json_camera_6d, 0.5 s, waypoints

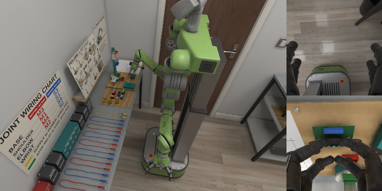R -117 -206 1664, -34 63 70, -16 70 -70, 23, tips 19 -20 147, 18 19 146, -18 8 143, -18 -8 143. L 93 471 1033, -12 90 42, -97 -20 15, 126, tips 18 74 147, 18 -74 147, -18 -74 147, -18 74 147. Base. Camera 1082, 4 -71 -71
{"right": {"position": [-0.117, -0.206, 1.664], "rotation": [0.927, 0.349, 0.136, -0.160, 0.697, -0.699], "gripper": 0.023, "thumb": [0.019, -0.020, 0.147], "index": [0.018, 0.019, 0.146], "middle": [-0.018, 0.008, 0.143], "ring": [-0.018, -0.008, 0.143]}, "left": {"position": [0.093, 0.471, 1.033], "rotation": [-0.218, 0.394, -0.893, -0.969, -0.196, 0.150], "gripper": 0.126, "thumb": [0.018, 0.074, 0.147], "index": [0.018, -0.074, 0.147], "middle": [-0.018, -0.074, 0.147], "ring": [-0.018, 0.074, 0.147]}, "base": [0.000, 0.000, 0.000]}

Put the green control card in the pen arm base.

{"right": {"position": [-0.118, -0.199, 1.672], "rotation": [0.930, 0.343, 0.130, -0.159, 0.698, -0.698], "gripper": 0.008, "thumb": [0.019, -0.012, 0.144], "index": [0.018, 0.008, 0.143], "middle": [-0.018, 0.008, 0.143], "ring": [-0.018, -0.008, 0.143]}, "left": {"position": [0.092, 0.471, 1.033], "rotation": [-0.218, 0.395, -0.893, -0.969, -0.196, 0.150], "gripper": 0.126, "thumb": [0.018, 0.074, 0.147], "index": [0.018, -0.074, 0.147], "middle": [-0.018, -0.074, 0.147], "ring": [-0.018, 0.074, 0.147]}, "base": [0.000, 0.000, 0.000]}
